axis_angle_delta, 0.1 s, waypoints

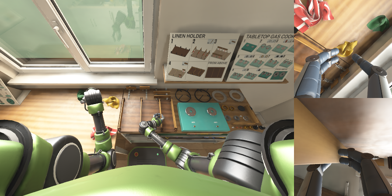R 447 -116 822, 74 -33 -59, 26 94 -21, 0, tips 0 -18 147, 12 -3 136, -12 -3 136. L 475 363 1042, 20 16 -97, 75 61 26, 32, tips 0 31 146, 12 -18 147, -12 -18 146. Base. Head 0 58. Camera 101 0 1678, 53 0 -85, 0 -100 0

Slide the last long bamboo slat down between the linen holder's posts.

right position: 0.0 0.0 0.0; rotation: 0.18 0.17 0.97 0.7; gripper: 3.3; thumb: 0.0 -1.6 -0.2; index: 0.0 1.9 0.9; middle: 0.0 1.9 0.9
left position: 0.0 0.1 -0.1; rotation: -0.77 0.05 0.64 0.2; gripper: 3.2; thumb: 0.0 0.1 0.0; index: 0.0 -0.1 0.0; middle: 0.0 0.0 0.0
base: 0.0 0.0 0.0
head: 0.2 0.0
